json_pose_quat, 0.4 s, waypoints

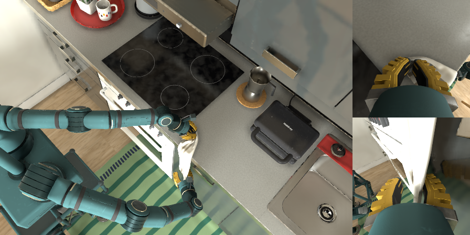R 543 -451 707, 47 80 -36, 86 -50 1, 38. L 664 -387 919, 44 -53 -73, -77 -64 0, 6. Camera 170 -710 2226, 34 30 -89, 71 -71 3
{"right": {"position": [0.543, -0.451, 0.707], "rotation": [0.279, -0.715, -0.412, -0.491], "gripper": 0.038}, "left": {"position": [0.664, -0.387, 0.919], "rotation": [0.157, 0.841, -0.394, 0.335], "gripper": 0.006}}

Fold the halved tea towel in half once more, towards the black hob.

{"right": {"position": [0.550, -0.458, 0.706], "rotation": [0.264, -0.727, -0.391, -0.499], "gripper": 0.036}, "left": {"position": [0.664, -0.386, 0.913], "rotation": [0.152, 0.842, -0.396, 0.332], "gripper": 0.007}}
